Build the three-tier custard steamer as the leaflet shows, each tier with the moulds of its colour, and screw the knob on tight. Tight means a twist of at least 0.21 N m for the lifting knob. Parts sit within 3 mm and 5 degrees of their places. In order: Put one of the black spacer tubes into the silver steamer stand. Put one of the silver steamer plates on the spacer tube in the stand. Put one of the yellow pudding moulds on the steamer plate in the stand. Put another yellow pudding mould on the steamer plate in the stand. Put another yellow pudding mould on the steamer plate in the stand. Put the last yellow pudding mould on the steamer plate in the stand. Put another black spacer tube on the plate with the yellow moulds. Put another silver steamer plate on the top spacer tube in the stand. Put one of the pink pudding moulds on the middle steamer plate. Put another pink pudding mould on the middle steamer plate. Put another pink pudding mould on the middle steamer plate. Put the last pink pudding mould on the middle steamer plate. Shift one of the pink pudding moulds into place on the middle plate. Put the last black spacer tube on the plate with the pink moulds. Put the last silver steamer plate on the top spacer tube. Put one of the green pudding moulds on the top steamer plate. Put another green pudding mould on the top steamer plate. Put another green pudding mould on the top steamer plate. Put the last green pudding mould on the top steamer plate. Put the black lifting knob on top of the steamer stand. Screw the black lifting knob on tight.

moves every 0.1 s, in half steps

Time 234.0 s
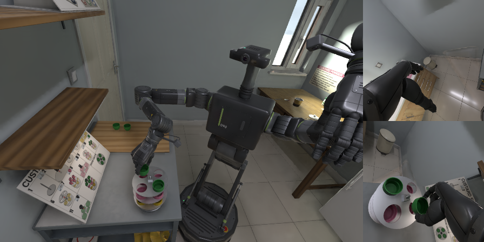C534 R470648372485598509446500416028t515516624i515574625m506545563r490543556l478542551e456603461 L579550319500600500556500583096t515512623i521394624m504394625r487393622l472396602e644560338

hold
hold
hold
R500504500
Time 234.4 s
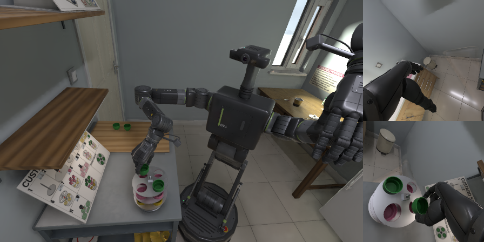C534 R470648373485598509446500416028t515516624i515574625m506545563r490543556l478542551e456603461 L579550319500600500556500583096t515512623i521394624m504394625r487393622l472396602e644560338

R500514500
R500524500
R501528502
R501520502
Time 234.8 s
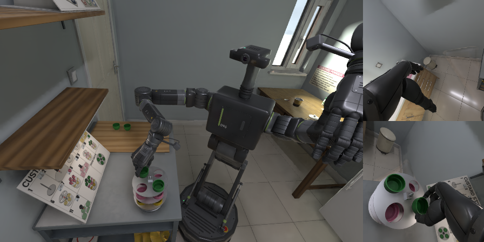C534 R469653373485598510446500416028t515516624i515574625m506545563r490543556l478542551e456605461 L579550319500600500556500583096t515512623i521394624m504394625r487393622l472396602e644560338

R501512502t502508499i501493499
Rt500503500i500497500
Rt500499500i500501500
R501498502t499499500i500501500
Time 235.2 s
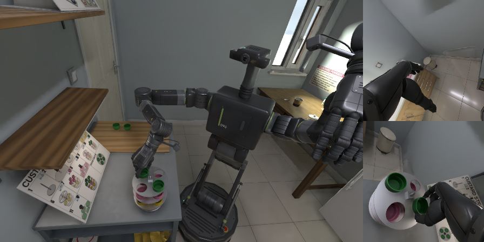C534 R469654373485598509446500416030t515515625i515575626m506545563r490543556l478542551e456606461 L579550319500600500556500583096t515512623i521394624m504394625r487393622l472396602e644560338

Rt499498500i500502500
Rt500498500i500502500
Rt500495500i500507500m500500502r500499501l500499501
Rt500495500i500508500m500499506r500499502l501497503
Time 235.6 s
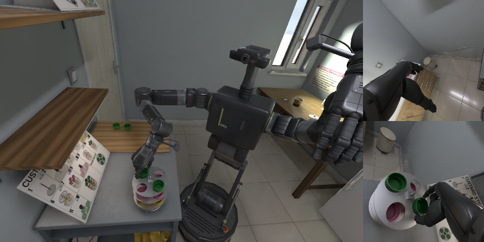C534 R469654373485598509446500416034t515512625i515578626m506545563r490543556l478541551e456606461 L579550319500600500556500583096t515512623i521394624m504394625r487393622l472396602e644560338

Rt500497500r500498506l500499504
Rm500500506r500499504l500499503
Rm500500506r500497504l501500506
Rr500499505l501499504
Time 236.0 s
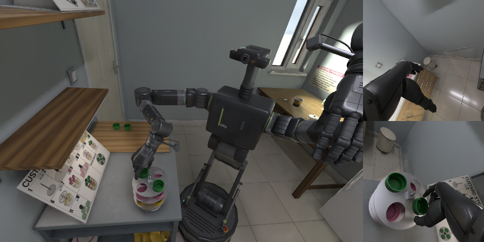C534 R469654373485598509446500416040t515509625i515584626m506544572r490540562l479539557e456606461 L579550319500600500556500583096t515512623i521394624m504394625r487393622l472396602e644560338

Rl501500504
Rm500500501r500501503
Rl500500501
Rr500500501
R501490502
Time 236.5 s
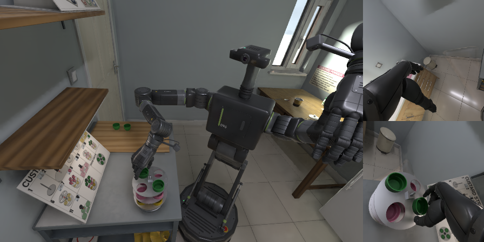C534 R469654373485598509446500416040t515509625i515584626m506544574r490540566l479539559e456606461 L579550319500600500556500583096t515512623i521394624m504394625r487393622l472396602e644560338

R501476502
R493466516
R478468542
R459482570499502498500
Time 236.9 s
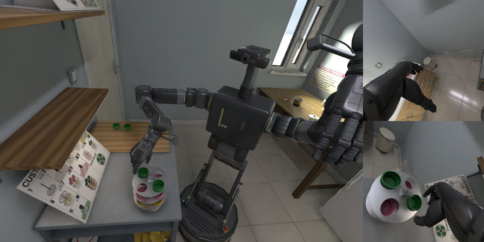C534 R466649378485598509446500416040t515509625i515584626m506544574r490540566l479539559e456604465 L579550319500600500556500583096t515512623i521394624m504394625r487393622l472396602e644560338

R449500589
R444514598497502497500
R441518601499502496500
R441518601499502496500
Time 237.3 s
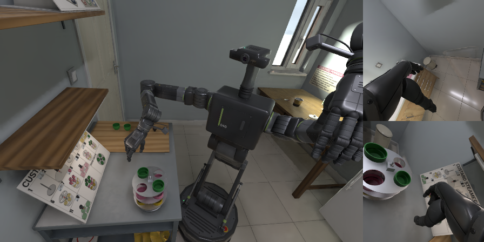C534 R455651397488599508445500417040t515509625i515584626m506544574r490540566l479539559e458605488 L579550319500600500556500583096t515512623i521394624m504394625r487393622l472396602e644560338

R442518600497502497500
R444516598497504497500
R442516600497504497500
R442516600497504497500e554494590
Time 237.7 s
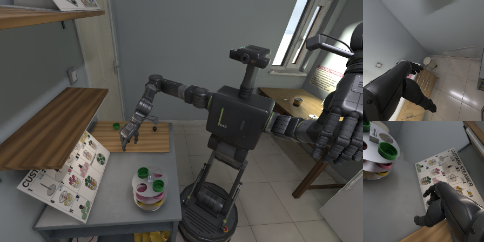C534 R443655417490599506443500418040t515509625i515584626m506544574r490540566l479539559e467603510 L579550319500600500556500583096t515512623i521394624m504394625r487393622l472396602e644560338

R441518601497502497500e555498579
R441518598497502497500
R442516597497504497500
R442520600499504496500
